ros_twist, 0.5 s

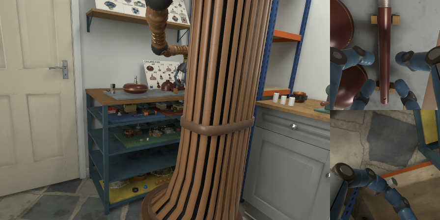R 294 -511 414, 0 0 -100, 36 -93 0, 0, tips 0 -10 162, 121 0 174, 0 10 162, -131 0 170. L 599 -402 937, 17 0 -98, -72 -68 -13, 54, tips 0 37 179, 37 0 179, 0 -37 179, -37 0 179. Base. Camera -690 767 1123, 77 -59 -24, -60 -80 6

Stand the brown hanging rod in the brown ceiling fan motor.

right_twist: {linear: {x: 0.000, y: 0.000, z: 0.000}, angular: {x: 0.00, y: 0.00, z: 0.00}}
right_gripper: {position: 0.000}
right_thumb: {thumb_x: 0.000, thumb_y: 0.000, thumb_z: 0.000}
right_index: {index_x: 0.000, index_y: 0.000, index_z: 0.000}
right_middle: {middle_x: 0.000, middle_y: 0.000, middle_z: 0.000}
right_ring: {ring_x: 0.000, ring_y: 0.000, ring_z: 0.000}
left_twist: {linear: {x: 0.012, y: -0.001, z: -0.069}, angular: {x: 0.00, y: 0.00, z: 0.00}}
left_gripper: {position: 0.053}
left_thumb: {thumb_x: 0.000, thumb_y: 0.000, thumb_z: 0.000}
left_index: {index_x: 0.000, index_y: 0.000, index_z: 0.000}
left_middle: {middle_x: 0.000, middle_y: 0.000, middle_z: 0.000}
left_ring: {ring_x: 0.000, ring_y: 0.000, ring_z: 0.000}
cmd_vel: {linear: {x: 0.000, y: 0.000}, angular: {z: 0.000}}
